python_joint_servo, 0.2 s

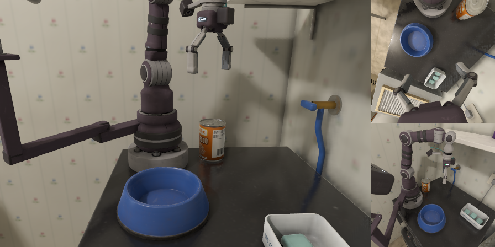R joints 15 3 0 87 0 90 -15, 215 -57 274, 0 0 -100, 0 100 0, 92. Camera 496 -443 321, -63 71 -30, 75 66 1
arm.servo_j([0.255, 0.050, -0.004, 1.527, 0.002, 1.565, -0.261])
arm.gripper.move(0.092)

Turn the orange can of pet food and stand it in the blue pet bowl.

arm.servo_j([0.242, 0.002, 0.019, 1.717, 0.001, 1.422, -0.224])
